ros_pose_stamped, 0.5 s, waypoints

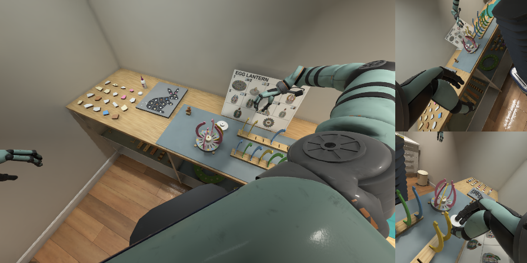R 357 -525 224, -24 28 -93, 66 75 5, 16, tips 13 25 104, 18 54 106, 4 54 105. L 383 365 335, 0 -2 -100, -34 94 -2, 46, tips 12 -10 104, 18 -69 106, 3 -69 106. Base. Head -25 55. Camera 58 -31 710, 52 -24 -82, -42 -91 0
right_pose: {position: {x: 0.3566, y: -0.5249, z: 0.2235}, orientation: {x: -0.345, y: -0.920, z: -0.089, w: 0.165}}
right_gripper: {position: 0.0161}
right_thumb: {thumb_x: 0.0125, thumb_y: 0.0251, thumb_z: 0.1044}
right_index: {index_x: 0.0181, index_y: 0.0535, index_z: 0.1056}
right_middle: {middle_x: 0.0038, middle_y: 0.0540, middle_z: 0.1052}
left_pose: {position: {x: 0.3829, y: 0.3652, z: 0.3347}, orientation: {x: -0.174, y: 0.985, z: -0.009, w: 0.000}}
left_gripper: {position: 0.0461}
left_thumb: {thumb_x: 0.0124, thumb_y: -0.0101, thumb_z: 0.1045}
left_index: {index_x: 0.0178, index_y: -0.0687, index_z: 0.1057}
left_middle: {middle_x: 0.0029, middle_y: -0.0688, middle_z: 0.1055}
base: {forward: 0.0000, left: 0.0000, turn_left: 0.000}
head: {pan: -0.438, tilt: 0.959}

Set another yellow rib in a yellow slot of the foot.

right_pose: {position: {x: 0.3397, y: -0.5168, z: 0.1612}, orientation: {x: -0.408, y: -0.887, z: -0.109, w: 0.189}}
right_gripper: {position: 0.0149}
right_thumb: {thumb_x: 0.0126, thumb_y: 0.0265, thumb_z: 0.1045}
right_index: {index_x: 0.0181, index_y: 0.0515, index_z: 0.1056}
right_middle: {middle_x: 0.0038, middle_y: 0.0525, middle_z: 0.1052}
left_pose: {position: {x: 0.3830, y: 0.3652, z: 0.3345}, orientation: {x: -0.174, y: 0.985, z: -0.009, w: 0.000}}
left_gripper: {position: 0.0463}
left_thumb: {thumb_x: 0.0126, thumb_y: -0.0096, thumb_z: 0.1044}
left_index: {index_x: 0.0177, index_y: -0.0689, index_z: 0.1057}
left_middle: {middle_x: 0.0030, middle_y: -0.0689, middle_z: 0.1055}
